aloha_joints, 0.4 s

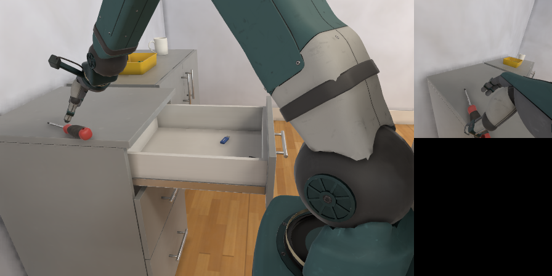R joints 36 31 101 -7 44, 632 -369 233, 57 10 -81, 35 -93 13, 77, tips 15 1 125, 21 92 125, 4 93 125. Torso joints 480. Camera 160 277 492, 16 -88 -45, -99 -16 -4
[0.623, 0.545, 1.759, -0.124, 0.764, 0.80, 0.015, 0.001, 0.125, 0.021, 0.092, 0.125, 0.004, 0.093, 0.125, 0.480]

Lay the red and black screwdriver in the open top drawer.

[0.625, 0.633, 1.830, -0.378, 0.835, 0.61, 0.015, 0.010, 0.125, 0.021, 0.086, 0.126, 0.004, 0.088, 0.125, 0.480]
